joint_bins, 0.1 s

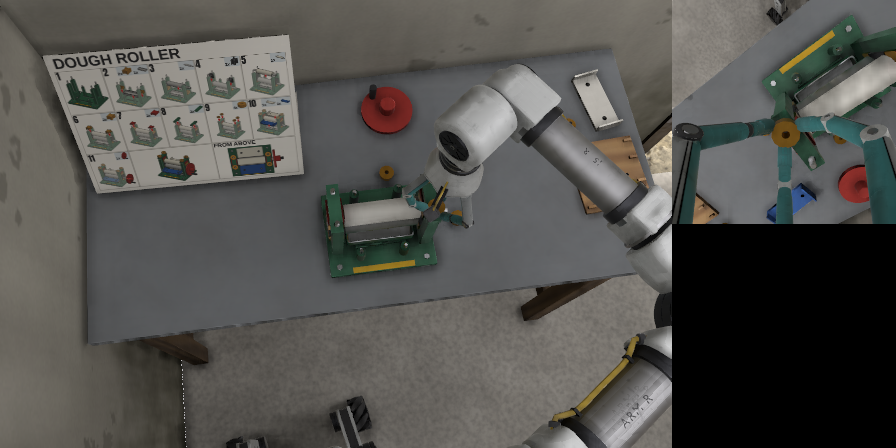R joints 88 74 -82 100 -91 95 -168, 473 -380 189, 0 0 -100, 97 25 0, 22, tips 0 -17 198, 16 10 198, -14 9 198. Torso joints 369. Base. Camera 182 -110 1179, 30 -9 -95, -30 -95 0

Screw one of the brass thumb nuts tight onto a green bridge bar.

128 128 128 128 128 128 128 10 128 127 128 129 129 128 127 129 129 128 128 128 128
